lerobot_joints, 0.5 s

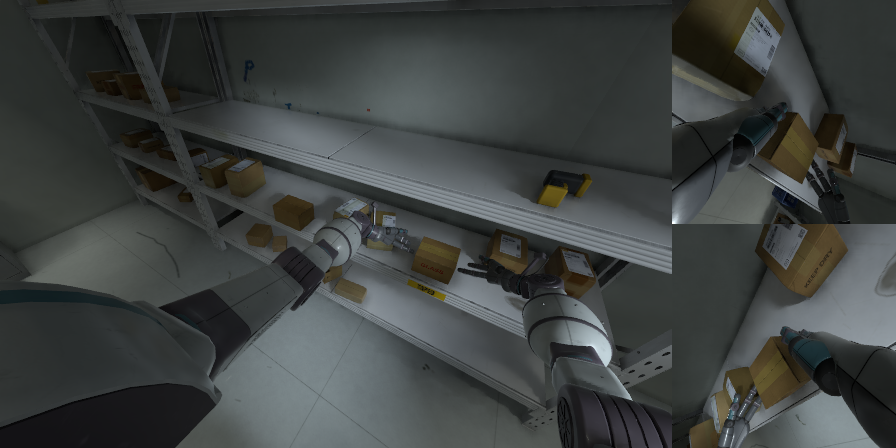R joints 68 4 -19 25 81 -57 43, 937 0 820, -2 100 -6, 64 -4 -77, 23, tips 72 128 92, 37 177 119, 1 164 148. L joints 64 17 -17 29 88 -62 42, 926 192 818, 9 -100 -3, -63 -8 77, 22, tips 73 -128 92, 37 -178 120, 5 -163 148. Torso joints 523. Base. Head 34 39. Camera 155 48 1508, 64 44 -63, 56 -83 0
{"right_j1.pos": 67.9, "right_j2.pos": 4.2, "right_j3.pos": -18.8, "right_j4.pos": 24.5, "right_j5.pos": 80.9, "right_j6.pos": -56.9, "right_j7.pos": 43.1, "right_grip.pos": 19, "right_thumb_x.pos": 72.2, "right_thumb_y.pos": 127.6, "right_thumb_z.pos": 92.1, "right_index_x.pos": 37.5, "right_index_y.pos": 177.5, "right_index_z.pos": 119.3, "right_middle_x.pos": 1.2, "right_middle_y.pos": 164.0, "right_middle_z.pos": 147.6, "left_j1.pos": 63.7, "left_j2.pos": 16.6, "left_j3.pos": -16.8, "left_j4.pos": 29.5, "left_j5.pos": 88.3, "left_j6.pos": -61.7, "left_j7.pos": 41.8, "left_grip.pos": 18, "left_thumb_x.pos": 72.9, "left_thumb_y.pos": -128.0, "left_thumb_z.pos": 91.7, "left_index_x.pos": 37.3, "left_index_y.pos": -177.6, "left_index_z.pos": 119.5, "left_middle_x.pos": 4.9, "left_middle_y.pos": -163.1, "left_middle_z.pos": 148.2, "t1.pos": 522.9, "forward.pos": 0.0, "left.pos": 0.0, "turn_left.pos": 0.0, "pan.pos": 34.4, "tilt.pos": 39.1}

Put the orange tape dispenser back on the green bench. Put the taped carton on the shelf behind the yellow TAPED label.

{"right_j1.pos": 53.5, "right_j2.pos": 12.3, "right_j3.pos": -23.3, "right_j4.pos": 53.8, "right_j5.pos": 79.2, "right_j6.pos": -57.1, "right_j7.pos": 58.7, "right_grip.pos": 30, "right_thumb_x.pos": 72.1, "right_thumb_y.pos": 127.7, "right_thumb_z.pos": 92.1, "right_index_x.pos": 37.4, "right_index_y.pos": 177.4, "right_index_z.pos": 119.4, "right_middle_x.pos": 6.6, "right_middle_y.pos": 189.9, "right_middle_z.pos": 125.9, "left_j1.pos": 50.0, "left_j2.pos": 24.0, "left_j3.pos": -18.9, "left_j4.pos": 55.0, "left_j5.pos": 89.6, "left_j6.pos": -59.8, "left_j7.pos": 54.2, "left_grip.pos": 29, "left_thumb_x.pos": 72.6, "left_thumb_y.pos": -128.5, "left_thumb_z.pos": 91.3, "left_index_x.pos": 37.4, "left_index_y.pos": -177.5, "left_index_z.pos": 119.6, "left_middle_x.pos": 6.6, "left_middle_y.pos": -189.5, "left_middle_z.pos": 126.1, "t1.pos": 522.6, "forward.pos": 0.0, "left.pos": 0.0, "turn_left.pos": 0.0, "pan.pos": 34.4, "tilt.pos": 39.1}
